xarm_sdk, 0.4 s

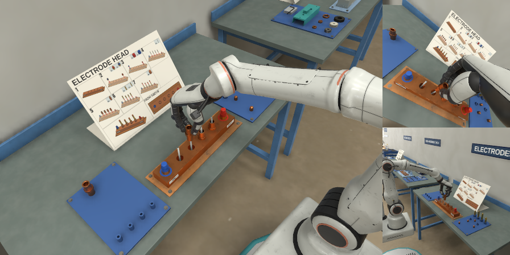R 557 70 139, 0 1 -100, 99 13 0, 15, tips 21 47 176, 34 83 178, 9 83 178, -15 61 79, -31 60 72. Base. Camera 46 449 826, 54 -41 -73, -66 -75 -7
arm.set_servo_cartesian([557.3, 70.5, 138.5, 179.7, -0.3, 97.2])
arm.set_gripper_position(92)
arm.move_thumb(21.3, 46.7, 176.4)
arm.move_index(34.2, 82.7, 178.4)
arm.move_middle(8.8, 82.8, 177.7)
arm.move_ring(-14.8, 61.0, 79.4)
arm.move_little(-31.3, 59.6, 72.2)
base.move(0.0, 0.0, 0.0)

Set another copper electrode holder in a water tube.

arm.set_servo_cartesian([558.3, 70.1, 106.6, 179.6, -0.3, 97.2])
arm.set_gripper_position(0)
arm.move_thumb(22.5, 61.4, 172.1)
arm.move_index(32.3, 74.0, 175.4)
arm.move_middle(8.5, 76.7, 174.9)
arm.move_ring(-14.7, 60.8, 79.4)
arm.move_little(-30.6, 59.5, 72.2)
base.move(0.1, -0.2, 0.0)
